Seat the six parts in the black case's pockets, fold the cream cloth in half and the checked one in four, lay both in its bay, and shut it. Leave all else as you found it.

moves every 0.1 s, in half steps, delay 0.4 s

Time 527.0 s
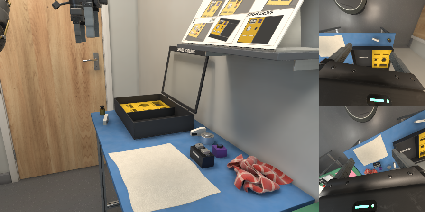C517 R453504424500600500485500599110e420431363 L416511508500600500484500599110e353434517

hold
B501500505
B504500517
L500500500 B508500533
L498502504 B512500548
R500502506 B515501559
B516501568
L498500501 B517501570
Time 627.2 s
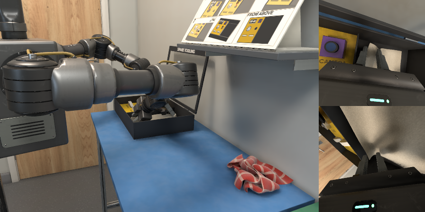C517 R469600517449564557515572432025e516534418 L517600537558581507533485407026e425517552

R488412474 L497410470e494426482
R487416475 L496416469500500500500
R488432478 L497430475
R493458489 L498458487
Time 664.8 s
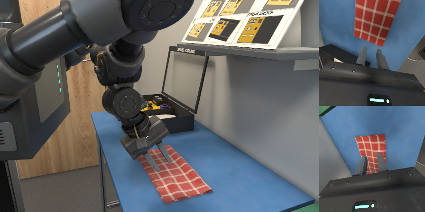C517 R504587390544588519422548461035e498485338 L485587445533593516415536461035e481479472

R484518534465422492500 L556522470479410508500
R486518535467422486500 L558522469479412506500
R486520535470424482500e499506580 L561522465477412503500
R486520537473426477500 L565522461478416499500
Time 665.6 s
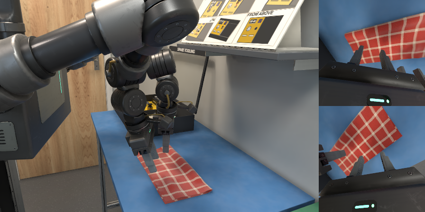C517 R497595404532594514498515401048e501491355 L509596432500600510499510400048e489499476

R495536509 L515534492e502518484
R498538502 L502538500
R500534500 L500536500
R500524500 L500526500
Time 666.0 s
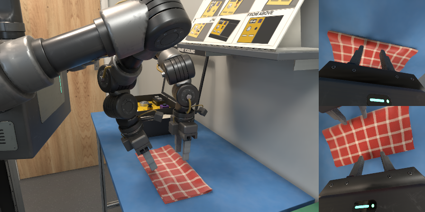C517 R495600412539591515535501406048e500495371 L521601426499600500537501407048e492507474

R500516500 L500516500
hold
R500504500
L500506500500500500500
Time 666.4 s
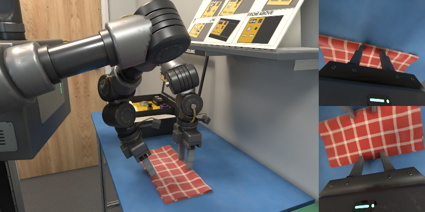C517 R494607413539591516537500407048e501502375 L523608425499600500538501407048e492512471

hold
hold
R500504500500498502490 L498506500500500500490
R500504500500498502490 L498506500500500500490
R500504500500500500490 L500506500500500500490
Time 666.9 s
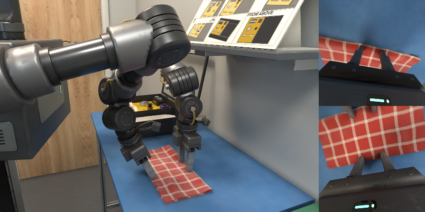C517 R494608413540590516537500407048e502503375 L523609425500600500538500407048e493513471

R500504500500500500490
R500504500500500500490 L500506500500500500490
R500504500500500502490 L500506500500502500490
R500504498500500502490 L500506500500502502490
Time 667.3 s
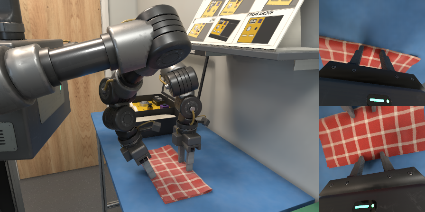C517 R494608413539591516538500407039e502504374 L523609425500600500538500407040e493513471

R502504498500500502490 L500506500500500502490
R502504498500500500490 L500506500500500500490
R500504500500500500491 L500506500500500500490
R500504500500500500495 L500506500500500500491
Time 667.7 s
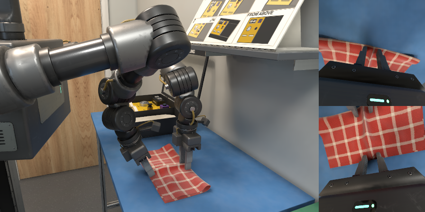C517 R494608413540590516538500407027e502504375 L523609425500600500538500407029e493513471

L500506500500500500495
hold
hold
hold
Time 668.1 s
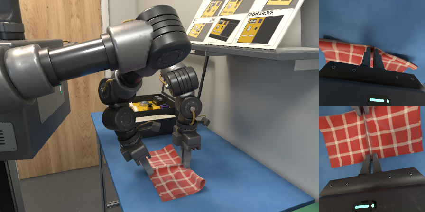C517 R494608413540590516538500407004e502504374 L523609425500600500538500407009e493513471

R500504498498500502490
hold
hold
hold
hold
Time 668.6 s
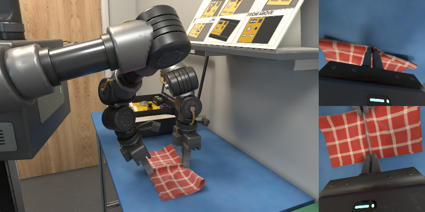C517 R494608413540590517538500407004e502504374 L523609425500600500538500407006e493513471

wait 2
R500494498 L500494500
R500480498 L500480500
R502462500 L500464500498500498500
R500452500e485448494 L500452500496500496500
R498450500498502500500e482446496 L500450500489500489500
R498456500e482454498 L500456500484502484500
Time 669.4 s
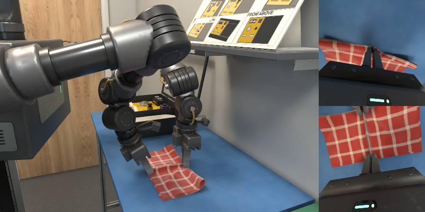C517 R494608413539590516538500407003e502503374 L523609425500600500538500407005e493513471

R500460502496502500500 L502460502480500480500
R500460500 L502460500478500477500
R498460500494500499500 L500458500477500475500
R500458498 L500456498477500475500
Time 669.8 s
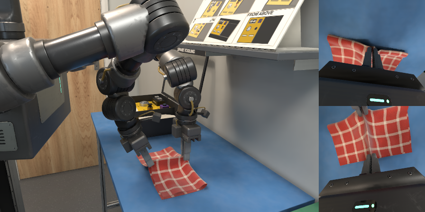C517 R494600413539591515538499407003e499494373 L523601425504600497538496407005e492507475

R500460500494502499500 L500456500477500475500
R500460500 L500458500477500475500
R500460500496502502500 L500456500477500475500
R500460500496500502500 L500456500477500475500
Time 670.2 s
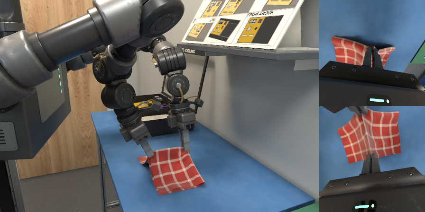C517 R494592413540591513537497407003e496486372 L523593425519597483535477409005e490503490

R498460500494500499500 L500454500477500475500
R498458500 L500454500477500475500e479506558
R498456502496502500500 L500452502477500475500e477504558
R498448502496502500500 L498444502477500475500
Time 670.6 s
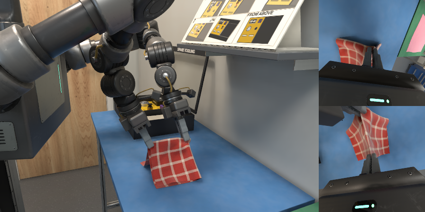C517 R494584413540591510536494407003e493479370 L523584425534588468530457415005e487502503

R494434503496502498500 L493430505480500480500
R489422509496500496500e451438488 L489418509488500484500
R487420511499500494500e447440488 L489418511493500491500
R487426511e451448486 L489426511
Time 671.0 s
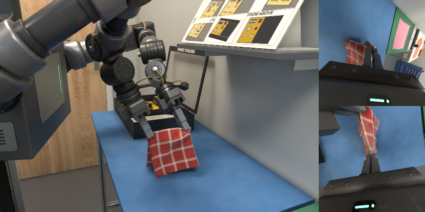C517 R494575413541591507536491407003e489472368 L523575425548575455521440423005e483503515

R489442507500500496500 L491444509
R493458505 L495460505
R498478504 L500480504
L500492502
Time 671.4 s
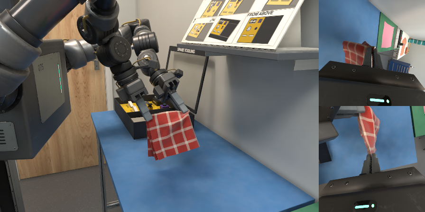C517 R493561415543590505535489407003e480461366 L521560426556564448514431429005e477498523

hold
hold
hold
hold
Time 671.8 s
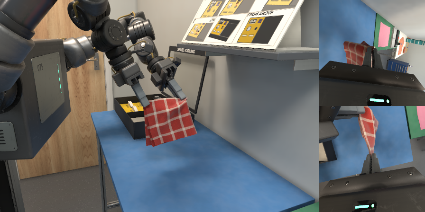C517 R491552416545589506535488407003e474456364 L520551428556564448514430430005e474492524

hold
R500500498
hold
hold
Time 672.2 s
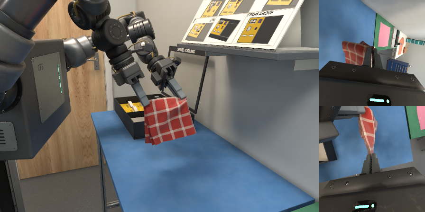C517 R491552416545589506535488407003e474456364 L520551428556564448514430430005e474492524

hold
hold
hold
hold
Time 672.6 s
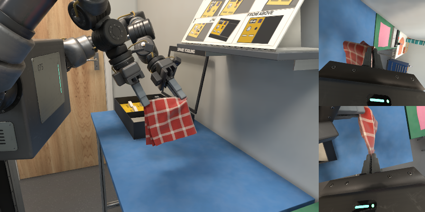C517 R491552416545589506535488407003e474456363 L520551428556564448514430430005e474492524

hold
hold
hold
hold
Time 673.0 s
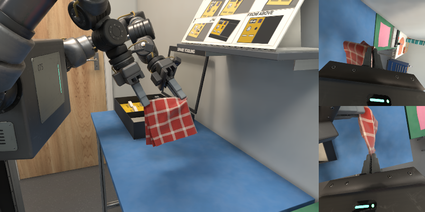C517 R491552416545589506535488407003e474456363 L520551428556564448514430430005e474492524

hold
hold
hold
hold
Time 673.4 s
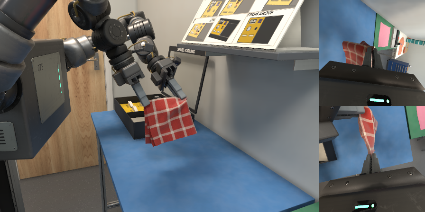C517 R491552416545589506535488407003e474456363 L520551428556564448514430430005e474492524

hold
hold
hold
hold
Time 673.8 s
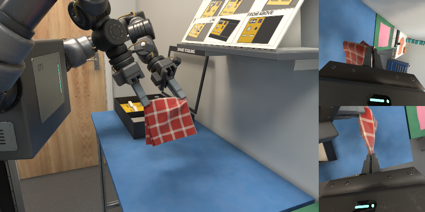C517 R491552416545589506535488407003e474456363 L520551428556564448514430430005e474492524

hold
hold
hold
hold
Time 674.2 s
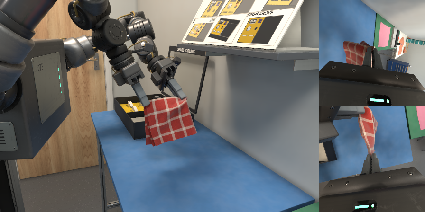C517 R491552416545589506535488407003e474456363 L520551428556564448514430430005e474492524

B500500503
B500500516
B500500534
R497500504 L499500504 B500500551
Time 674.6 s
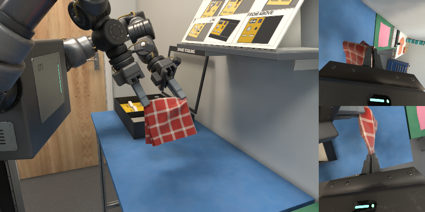C517 R491552416545589506535488407003e474456363 L520551428556564448514430430005e474492524

B500500559
L499500506 B500500561
B500500554
R501500498 B500500542
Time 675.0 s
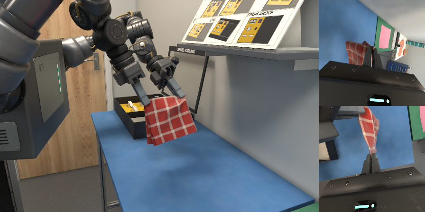C517 R491552420544589508539489409003e477456367 L519551433558564451517431430005e468492528

L501498496500500500490 B500500523
R501500496 L504500495
L504500495
hold
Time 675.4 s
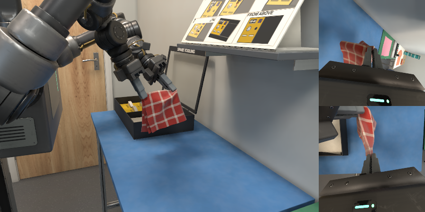C517 R488552437543589514553488416003e483456384 L514551454565564460528430434005e447492540

R499500497500500500500
hold
hold
hold
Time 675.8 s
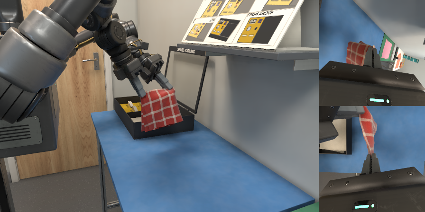C517 R486552442542589517558488419003e484456387 L511551461567564463532430436002e441492543

hold
hold
L500500500
hold
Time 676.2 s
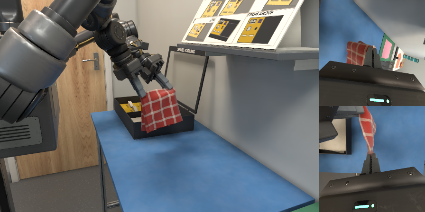C517 R486552442542589517557488419003e484456387 L511551461567564463532430436002e442492542

hold
hold
hold
R500500500
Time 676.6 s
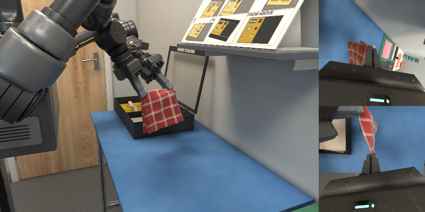C517 R487552442542589517557488419003e484456387 L511551461567564463532430436002e442492542

hold
hold
hold
hold
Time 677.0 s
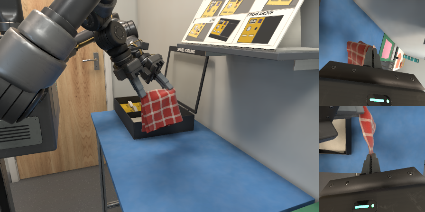C517 R487552442542589517557488419003e484456387 L511551461567564463532430436002e442492542

hold
hold
hold
hold
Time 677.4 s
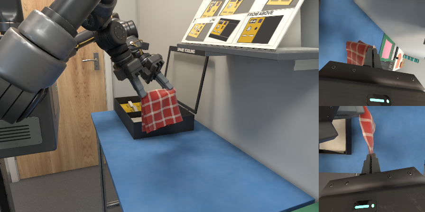C517 R487552442542589517557488419003e484456387 L511551461567564463532430436002e442492542

hold
hold
hold
hold
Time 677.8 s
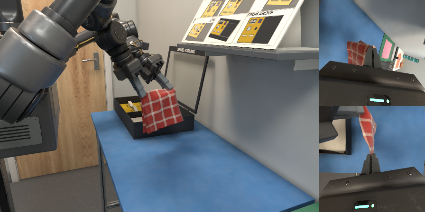C517 R487552442542589517557488419003e484456387 L511551461567564463532430436002e442492542

hold
R500500500 L502500501
R509498510501500498500 L509500510497502503500
R520498521502500494500 L520500521491506507500
